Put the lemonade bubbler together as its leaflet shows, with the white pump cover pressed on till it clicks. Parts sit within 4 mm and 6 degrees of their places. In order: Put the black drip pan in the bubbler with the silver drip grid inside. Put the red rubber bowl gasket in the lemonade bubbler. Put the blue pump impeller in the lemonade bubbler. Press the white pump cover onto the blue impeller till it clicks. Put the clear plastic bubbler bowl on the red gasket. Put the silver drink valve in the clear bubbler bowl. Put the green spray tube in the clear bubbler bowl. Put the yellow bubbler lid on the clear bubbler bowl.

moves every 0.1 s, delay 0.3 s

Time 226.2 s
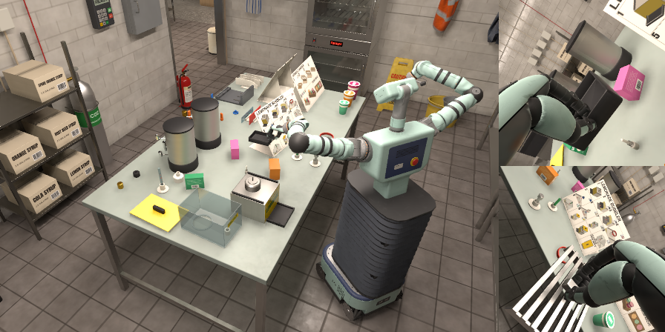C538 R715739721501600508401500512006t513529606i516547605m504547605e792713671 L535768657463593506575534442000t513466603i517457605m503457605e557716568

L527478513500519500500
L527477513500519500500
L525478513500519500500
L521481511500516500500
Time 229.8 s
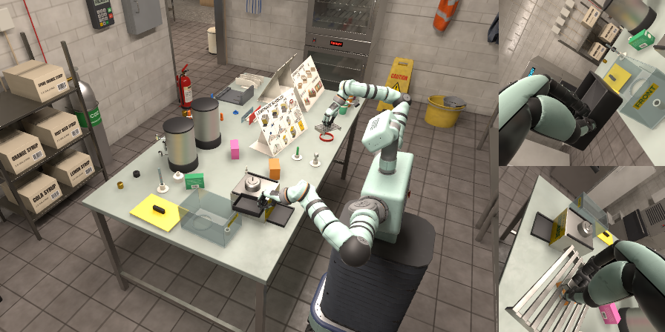C538 R603739643496600507416501445006t513529606i516547605m504547605e694713655 L516749503463593502580533451000t513466603i517457605m503457605e582716424

hold
hold
hold
hold
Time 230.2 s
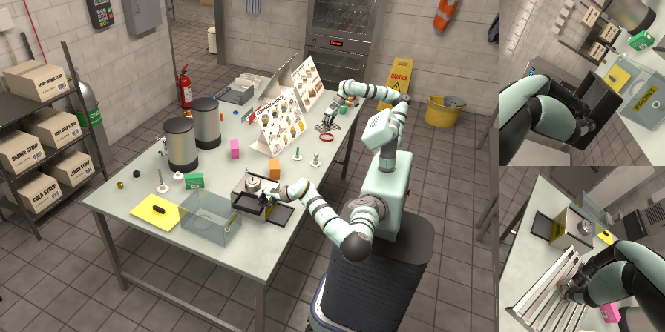C538 R603739644496600507416500445006t513529606i516547605m504547605e694713655 L516749504462593502580533451000t513466603i517457605m503457605e583715424

hold
L505498503500504500500
L510498507500509500500
L513499511501513501500
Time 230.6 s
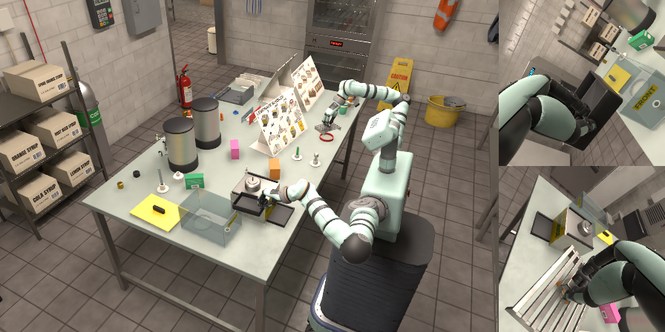C538 R603740644496600507416500445006t513529606i516547605m504547605e694713655 L516749505463593501580533450000t513466603i517457605m503457605e583715424

L515499514501517500500
L516500516501518500500
L516500517501519500500
L515500518501519500500
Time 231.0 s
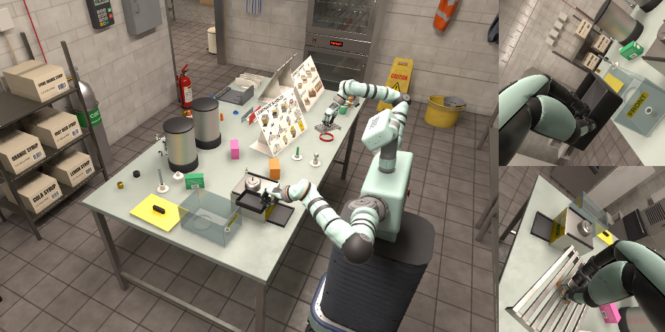C538 R603739644496600507416500445006t513529606i516547605m504547605e694713655 L520749509463593507571534439000t513466603i517457605m503457605e585715424

L514501518501519500500t502472484m501516489
L513502517501519500500
L513501517501519500500
L512502518501519500500
